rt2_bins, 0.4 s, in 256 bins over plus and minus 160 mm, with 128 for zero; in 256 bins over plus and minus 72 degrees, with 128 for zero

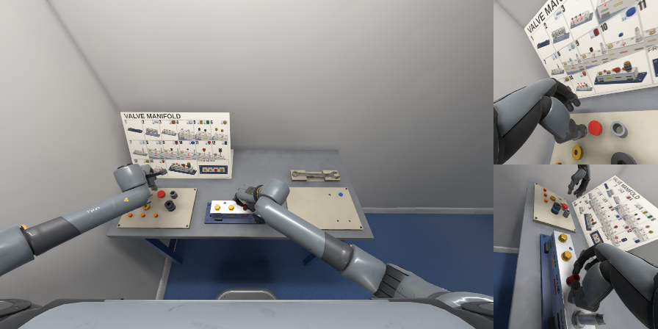R 453 6 68, -1 0 -100, 62 79 0, 4, tips 17 31 107, 25 58 109, 6 45 63, -13 42 57. L 542 394 101, 1 0 -100, -86 -50 -1, 38, tips 16 -19 123, 26 -74 125, 6 -74 125, -13 -41 66. Base. Head 0 52. Camera 126 0 752, 62 0 -78, 0 -100 0

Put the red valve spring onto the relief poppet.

0 129 127 123 128 128 128 255 128 128 128 128 128 128 128 128 128 128 128 128 128 128 128 128 128 128 152 128 128 128 128 128 128 128 128 128 128 128 128 128 128 128 128 128
